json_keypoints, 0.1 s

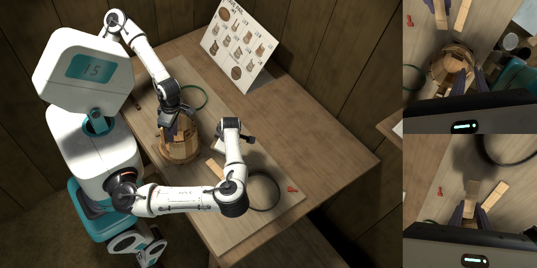R 475 -137 97, 12 22 -97, -85 -48 -22, 32. L 306 -21 177, -5 -3 -100, -79 -61 6, 25. Base. Camera 2 -705 1299, 30 47 -83, 84 -54 0
{"right": {"points": [460.7, -163.4, 212.7, 497.7, -124.7, 102.2, 453.2, -149.7, 90.9]}, "left": {"points": [312.1, -17.6, 297.3, 288.9, -35.0, 178.7, 323.9, -7.6, 176.2]}, "base": [0.0, 0.0, 0.000]}

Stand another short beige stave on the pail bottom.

{"right": {"points": [445.6, -160.5, 221.3, 470.3, -132.1, 106.9, 455.0, -144.2, 102.4]}, "left": {"points": [344.5, 5.9, 310.6, 306.5, -20.4, 197.1, 346.4, 7.8, 188.1]}}
